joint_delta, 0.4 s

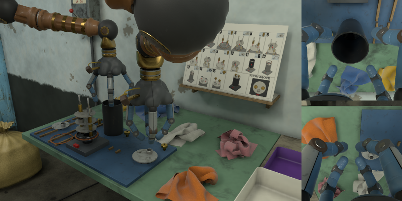R joints 76 61 -116 114 52 -81 2, 510 -327 170, 0 0 -100, 71 71 0, 30, tips 0 -25 179, 24 0 179, -1 25 179, -25 0 179. L joints 24 57 -93 81 58 -82 16, 675 14 174, 0 0 -100, -71 71 0, 112, tips 0 66 179, 65 0 178, 0 -65 178, -66 0 179. Torso joints 621. Base. Camera -64 -776 540, 74 58 -33, 61 -79 0

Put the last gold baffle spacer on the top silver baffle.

R500499499499499501499500t500500500i500500500m500501500r500500500 L591511480535511496448501t500500500i501500500m500500500r500500500 T501 B500500500
